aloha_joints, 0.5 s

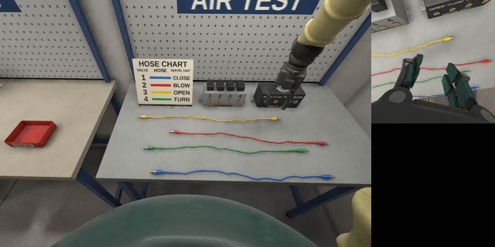R joints 147 5 -14 113 6 -34 9, 661 -370 1035, -1 0 -100, -48 -88 0, 56. Torso joints 680. Base. Camera 127 2 1523, 63 1 -77, 2 -100 0
[2.571, 0.087, -0.243, 1.977, 0.107, -0.601, 0.164, 0.50, 0.680, 0.000, 0.000, 0.000]

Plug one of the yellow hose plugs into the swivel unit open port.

[2.492, 0.059, -0.313, 1.910, 0.247, -0.613, 0.382, 0.33, 0.680, 0.000, 0.000, 0.000]
